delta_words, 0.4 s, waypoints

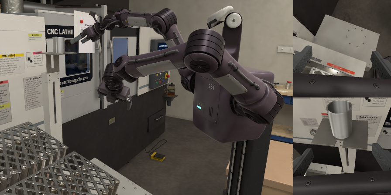R -369 68 1438, -84 50 20, 23 1 97, 110. L -119 296 1047, -4 69 73, 95 25 -18, 110. Camera 1656, 1 25 97, 100 -4 0

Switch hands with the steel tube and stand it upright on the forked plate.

R right 1 up 1 near 1 tipaway 0 L near 1 tipaway 0
